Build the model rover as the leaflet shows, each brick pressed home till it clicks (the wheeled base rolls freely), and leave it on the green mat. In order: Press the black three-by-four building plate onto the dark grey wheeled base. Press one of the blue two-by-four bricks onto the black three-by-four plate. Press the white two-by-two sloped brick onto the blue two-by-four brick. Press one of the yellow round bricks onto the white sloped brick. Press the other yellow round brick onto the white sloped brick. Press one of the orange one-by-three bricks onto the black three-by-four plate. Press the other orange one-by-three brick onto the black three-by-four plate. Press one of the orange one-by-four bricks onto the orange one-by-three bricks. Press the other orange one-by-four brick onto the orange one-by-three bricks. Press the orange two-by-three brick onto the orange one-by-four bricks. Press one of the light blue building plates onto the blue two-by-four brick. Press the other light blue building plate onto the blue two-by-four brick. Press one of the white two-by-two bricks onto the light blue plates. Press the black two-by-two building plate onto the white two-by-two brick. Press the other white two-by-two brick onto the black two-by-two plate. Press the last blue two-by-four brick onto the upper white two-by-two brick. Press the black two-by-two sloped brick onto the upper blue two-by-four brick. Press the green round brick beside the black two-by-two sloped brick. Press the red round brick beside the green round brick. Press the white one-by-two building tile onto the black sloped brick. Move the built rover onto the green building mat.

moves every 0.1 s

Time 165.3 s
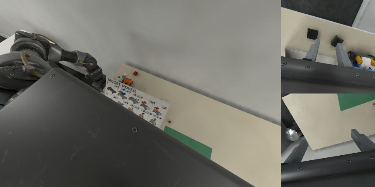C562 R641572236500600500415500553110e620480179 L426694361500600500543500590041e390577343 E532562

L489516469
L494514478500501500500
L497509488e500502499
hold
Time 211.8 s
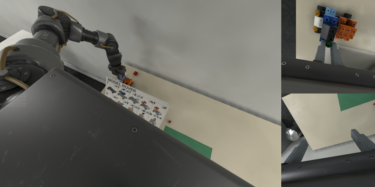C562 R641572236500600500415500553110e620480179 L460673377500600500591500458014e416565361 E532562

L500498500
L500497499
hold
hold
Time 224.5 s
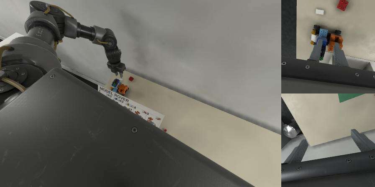C563 R641573235499600499415500553110e618480176 L460667375500600501591500458029e411560357 E532562

hold
hold
hold
hold
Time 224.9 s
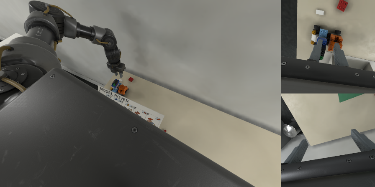C562 R641571236500600501415500553110e621480181 L461665377501600502591500458029e414561362 E532562

hold
hold
hold
hold
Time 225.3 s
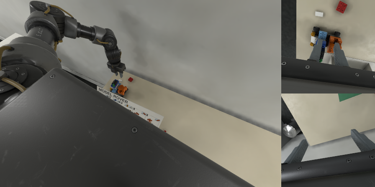C563 R641572235500600500415500553110e619480178 L460667375501600501591500458029e412560358 E532562

hold
hold
L511503497500502500500
L524507492499504500500
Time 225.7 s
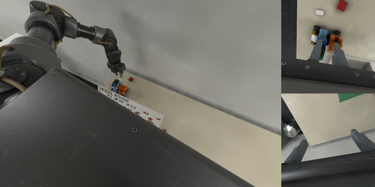C562 R641572236500600500415500553110e620480180 L461666376501600502590500457029e414561361 E532562

L538509483499506501500
L546510477499507501500
L553512473499508501500
L556514472499509501500
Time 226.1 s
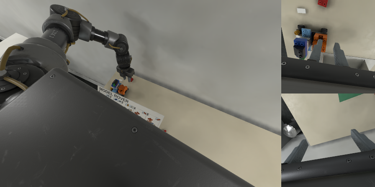C562 R641572236500600500415500553110e620480179 L478670368500600500586500449029e428566364 E532562

L557514472499509500500e557515504
L556514471499510500500
L555513470499510501500
L555512467499509501500
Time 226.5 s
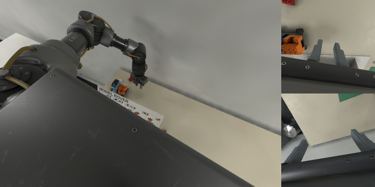C562 R641572235500600500415500553110e619480179 L499676356499600498579500438029e450571364 E532562

L554512465499509501500
L554513464499509501500
L553514464499509501500
L551515462499509501500
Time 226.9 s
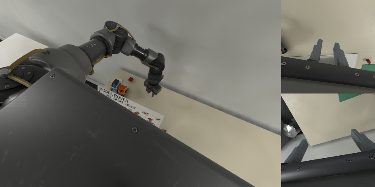C562 R641572236500600500415500553110e620480179 L520681343497600497571500429029e473578358 E532562

L548515460499509500500e555514472
L547514458499510500500
L544513455500510500500
L540513453500509501500
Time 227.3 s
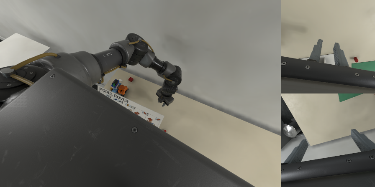C562 R641572236500600500415500553110e620480179 L539687327496600496561500421029e494584346 E532562

L535513448500509501500
L528514445499509501500
L517514440499509501500
L505514440499509501500
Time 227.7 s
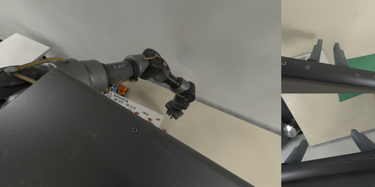C562 R641572236500600500415500553110e619480179 L550692306493600496551500414029e508590330 E532562

L492512445500509501500
L484511453500508500500
L483510467500506500500
L486510479
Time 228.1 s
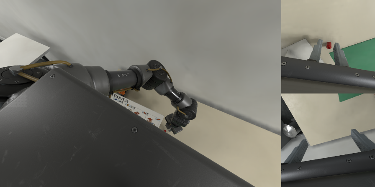C562 R641572236500600500415500553110e620480179 L546697287492600497542500409029e511595322 E532562

L492507490
hold
hold
hold
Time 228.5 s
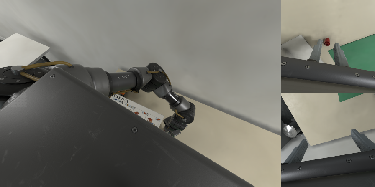C562 R641572236500600500415500553110e620480179 L544698285492600497541500409029e510597321 E532562

L498507500500501500500
L498513501
L498515500
L499511500
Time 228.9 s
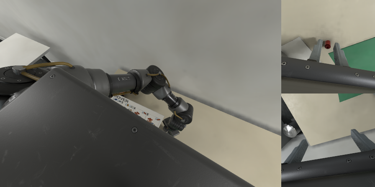C562 R641572236500600500415500553110e620480179 L543703285492600497540500408029e510599320 E532562

L500508500e496508496
L500505500e495508497
L500503500
hold
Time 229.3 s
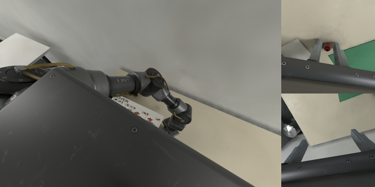C562 R641572236500600500415500553110e620480179 L543705285492600497540500408029e509602318 E532562

hold
L500500500499500500471
hold
hold
hold
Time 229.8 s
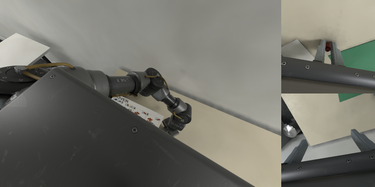C562 R641572236500600500415500553110e620480179 L543705285492600496540499408014e508602319 E532562

hold
hold
L500494500
L501488503
L509482515500497500500
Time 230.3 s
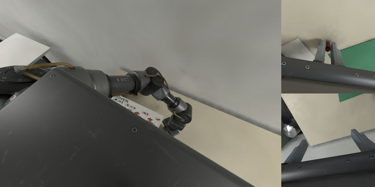C562 R641572236500600500415500553110e620480179 L543703285492600496540499408014e508601320 E532562

L516480531500495500500
L517480548500492500500
L511480560500491500500
L497480565500490500500
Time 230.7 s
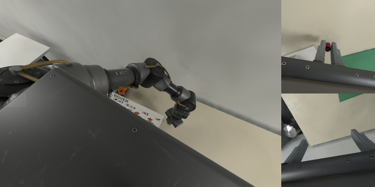C562 R641572236500600500415500553110e620480179 L549695301492600495549500413014e508594327 E532562

L483479563500490500500
L470479558500490500500
L462479554500491500500
L456479550500491500500
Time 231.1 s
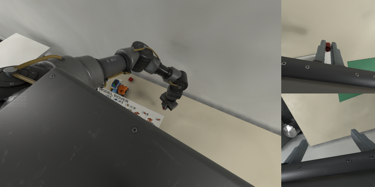C562 R641572235500600500415500553110e620480179 L539687324493600494560500420014e495587344 E532562

L452479546500490501500
L448479543500490501500
L447479541500490501500
L445480538500490500500
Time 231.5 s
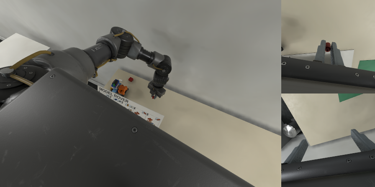C562 R641572236500600500415500553110e620480179 L520679341493600494569500428014e473580357 E532562

L444479536500490500500
L442480533500491500500e439479516
L442479532500491500500e440477512
L441480531499490500500e440478507
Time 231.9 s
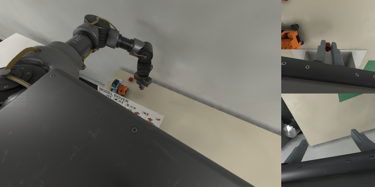C562 R641572235500600500415500553110e620480179 L498671354495600493578500438014e450572364 E532562

L441479530499490501500
L440479529500490501500
L441480529500491500500
L443488526500491500500
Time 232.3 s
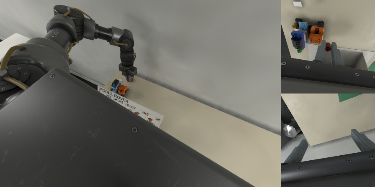C562 R641572235500600500415500553110e620480179 L475663366495600492586500449014e426564364 E532562

L448496524500492500500
L458505518500493501500
L470509514500495501500
L485508507
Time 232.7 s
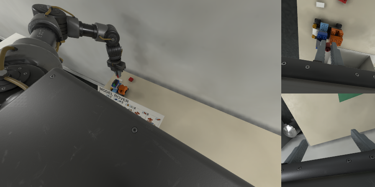C562 R641572236500600500415500553110e620480179 L459663374496600492590500457014e414563360 E532562

hold
hold
hold
hold
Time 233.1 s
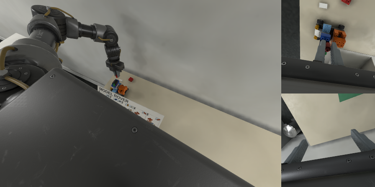C562 R641572236500600500415500553110e620480179 L457664374496600492590501457014e413563360 E532562

L500504500
L500508500500500499500
L500514499
L500516500
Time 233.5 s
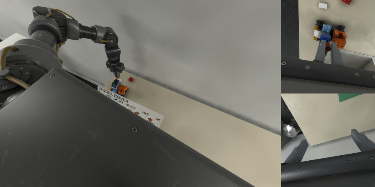C562 R641572235500600500415500553110e620480179 L457667374496600492591500458014e413564360 E532562

L500515499
L500511500
L500506500
hold
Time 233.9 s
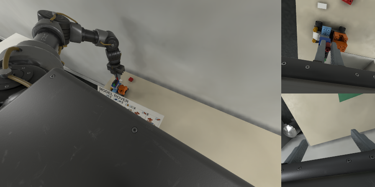C562 R641572235500600500415500553110e620480179 L457672374496600492590500457014e415567359 E532562

hold
hold
L500501499
L499502498
L499503498
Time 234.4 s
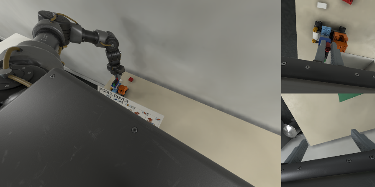C562 R641572236500600500415500553110e620480179 L457672374496600492590500457014e415567359 E532562

hold
hold
hold
L499502499
L498503498
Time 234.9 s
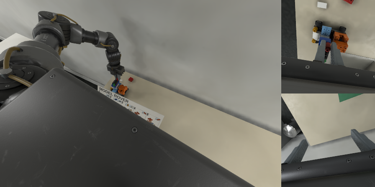C562 R641572236500600500415500553110e620480179 L457673373496600492590500457014e415568359 E532562

L498503498
L499502498
L499503498
hold
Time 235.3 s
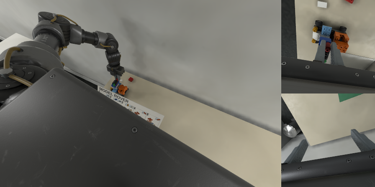C562 R641572236500600500415500553110e620480179 L457674373497600492590500457014e414568359 E532562

L499503499e502499501
L499504499e504499502
L499505500
hold
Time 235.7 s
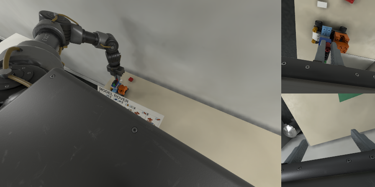C562 R641572236500600500415500553110e620480179 L456674373496600492590500457014e415568360 E532562

hold
L500503499
hold
hold
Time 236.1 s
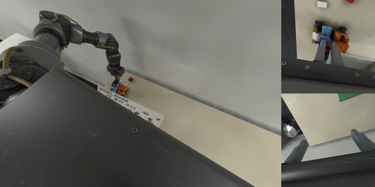C562 R641572236500600500415500553110e620480179 L457674373496600492590500457014e415568360 E532562

hold
L499502500
L499501500
hold
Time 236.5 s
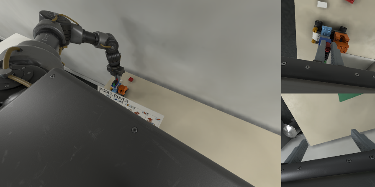C562 R641572236500600500415500553110e620480179 L456674373496600492590500457014e415568360 E532562

L500501500500500500515
L500501500500500500507
hold
hold
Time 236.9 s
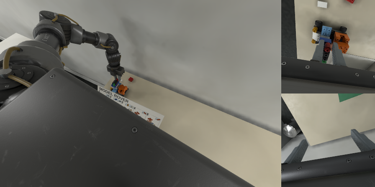C562 R641572236500600500415500553110e620480179 L456675373496600492590500457021e415568360 E532562

L500498500
L500486500
L497473500501497500500
L483472504501482500500
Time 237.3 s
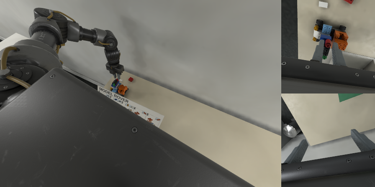C562 R641572235500600500415500553110e620480179 L456668373497600493592500460021e413565359 E532562

L466480507502464500508
L455496512502452500500
L456512516503450500500
L471529525503450500500
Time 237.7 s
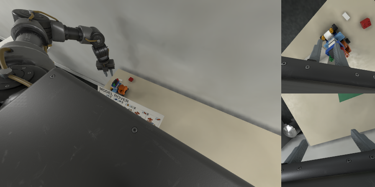C562 R641572236500600500415500553110e620480179 L440668379501600495598500520029e401563354 E532562

L490539532503450500500
L515546533502450501500
L532547528502451502500
L539545520502456502500e554538510
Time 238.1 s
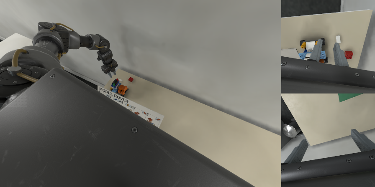C562 R641572235500600500415500553110e620480179 L446685390502600498565501576029e410575355 E532562

L535542514502462502500
L526539510502473502500
L518535505501482501500
L509523502
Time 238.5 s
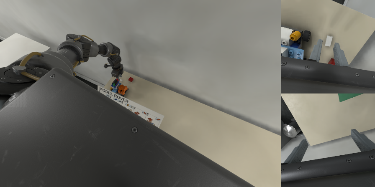C562 R641572236500600500415500553110e620480179 L455700394500600499535501594029e428588356 E532562

L504510501501497500500
hold
hold
hold
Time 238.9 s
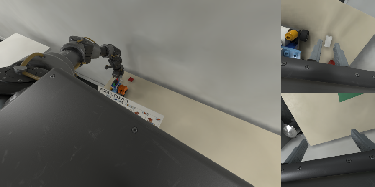C562 R641572236500600500415500553110e620480179 L455701394500600500534500594029e430590355 E532562

L501504500500501500500
L501509500
L501512500500501500500
L501510500
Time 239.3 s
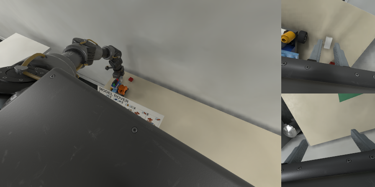C562 R641572235500600500415500553110e620480179 L455704394500600500535500594029e433592355 E532562

L500508499
L500505499
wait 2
L500500500
hold
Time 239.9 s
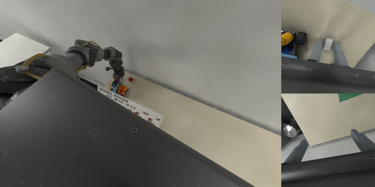C562 R641572236500600500415500553110e620480179 L456706394500600500535500594029e434594354 E532562

hold
L500501500
L500502500500500500471
hold
hold
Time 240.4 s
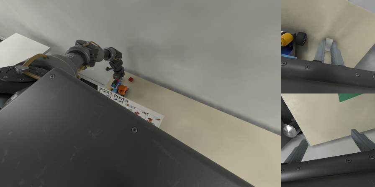C562 R641572236500600500415500553110e620480179 L456706394500600500535500594015e435594354 E532562

hold
hold
hold
L500494501
L500486500
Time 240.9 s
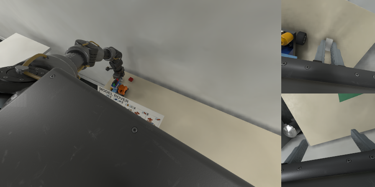C562 R641572236500600500415500553110e620480179 L456705394500600500535500594014e435594354 E532562

L500467499500503500500
L500451495500507500500
L500440490500519500500
L499439481499531500500
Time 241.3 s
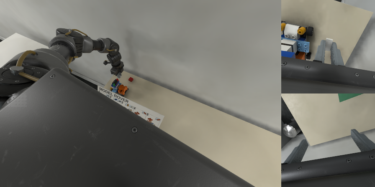C562 R641572235500600500415500553110e620480179 L456687391500600501550499587014e422582357 E532562

L498441475499543500500e464456503
L498444471499549500500e469459501
L497453469499553500500
L496466469499554501500
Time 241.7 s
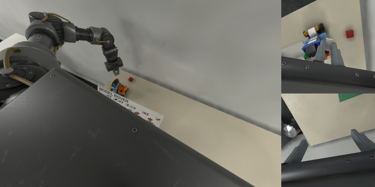C562 R641572236500600500415500553110e620480179 L455667380500600501592499539014e409567357 E532562

L496482469499554501500
L497496470499553501500
L497506472499549500500
L498511476499542500500
